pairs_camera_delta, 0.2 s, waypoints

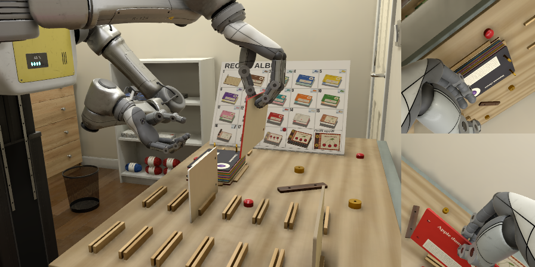R 113 -66 704, -3 96 28, 96 11 -27, 0, tips 17 42 134, 25 57 135, 6 55 135, -12 53 131. L -47 -12 933, 93 -5 -35, -14 -96 -23, 27, tips 15 -29 134, 25 -72 135, 6 -72 135, -12 -72 132. Base. Camera 1198, -4 -97 -25

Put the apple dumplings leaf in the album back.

R: position x=-6 y=-26 z=+45 rotation rx=+3.8 ry=-3.0 rz=+8.9 thumb thumb_x=+1 thumb_y=+15 thumb_z=-6 index index_x=-2 index_y=-8 index_z=-3 middle middle_x=-1 middle_y=-4 middle_z=-2 ring ring_x=+0 ring_y=-2 ring_z=-1 | L: position x=+9 y=-8 z=-3 rotation rx=-1.6 ry=+1.9 rz=-9.2 grip=+1 thumb thumb_x=+0 thumb_y=+0 thumb_z=+0 ring ring_x=+0 ring_y=+1 ring_z=+0 | base forward=+0 left=+0 turn_left=+0.0
